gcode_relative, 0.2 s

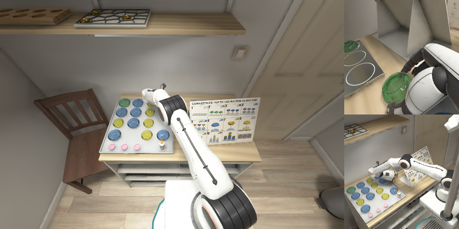R 708 80 29, 43 -51 -74, -77 -64 0, 56, tips 21 13 177, 22 118 178, 9 64 89, -14 61 80, -31 59 72. Base. Head 0 50. Camera 19 158 828, 64 0 -77, 0 -100 0

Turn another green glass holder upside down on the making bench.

G91 G1 X-1.6 Y1.2 Z-4.1 A1.6 B1.4 C0.0 S41.4
